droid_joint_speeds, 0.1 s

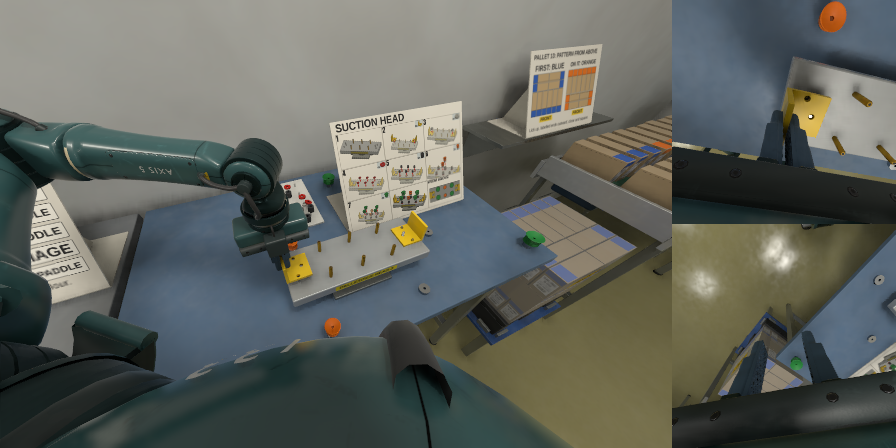R joints 120 72 -94 103 -75 112 -146, 390 -381 1152, 0 0 -100, 0 100 0, 40. L joints 98 56 -100 134 -89 85 115, 322 187 973, 0 0 -100, 60 -80 0, 5. Torso joints 410. Base. Head 15 46. Camera 107 21 1339, 67 18 -72, 26 -97 0

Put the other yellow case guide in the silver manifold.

[0.00, 0.00, 0.00, 0.00, 0.00, 0.00, 0.00, 0.63, -0.08, -0.03, -0.04, -0.02, -0.11, -0.05, 0.03, 1.00, 0.000, 0.000, 0.000, 0.00, 0.00, 0.00]
